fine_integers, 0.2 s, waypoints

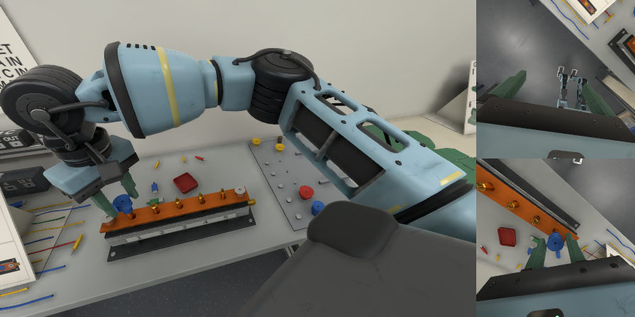R 510 -22 142, 0 0 -100, -42 91 -1, 38. L 399 290 292, 0 0 -100, 0 -100 0, 110. Base. Head -40 40. Camera 189 -54 442, 59 -49 -64, -64 -77 0
50965,-2195,14160,-6667,30662,-76,3830,39920,29018,29153,31408,26,8,11000,0,0,0,-6959,6981

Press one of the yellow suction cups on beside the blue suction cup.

50951,-2293,14576,-6689,30668,-82,4360,39926,29013,29142,31408,26,5,11000,2,8,-1,-6955,6982
